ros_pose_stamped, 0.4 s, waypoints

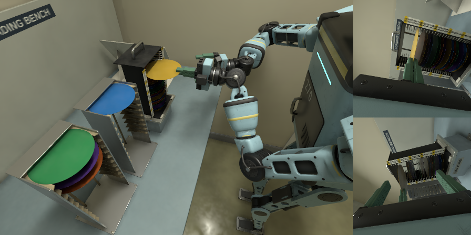R 505 -141 260, 93 37 0, 0 -1 -100, 110. L 552 -21 319, 100 -1 0, 0 0 -100, 0. Base. Camera 361 543 694, 24 -64 -73, -95 -31 -4
right_pose: {position: {x: 0.5048, y: -0.1412, z: 0.2603}, orientation: {x: -0.587, y: 0.396, z: -0.398, w: 0.584}}
right_gripper: {position: 0.1100}
left_pose: {position: {x: 0.5516, y: -0.0211, z: 0.3194}, orientation: {x: -0.498, y: 0.503, z: -0.502, w: 0.497}}
left_gripper: {position: 0.0000}
base: {forward: 0.0000, left: 0.0000, turn_left: 0.000}

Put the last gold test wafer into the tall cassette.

right_pose: {position: {x: 0.5047, y: -0.1413, z: 0.2600}, orientation: {x: -0.587, y: 0.396, z: -0.398, w: 0.584}}
left_pose: {position: {x: 0.5825, y: -0.0217, z: 0.3189}, orientation: {x: -0.498, y: 0.503, z: -0.502, w: 0.497}}
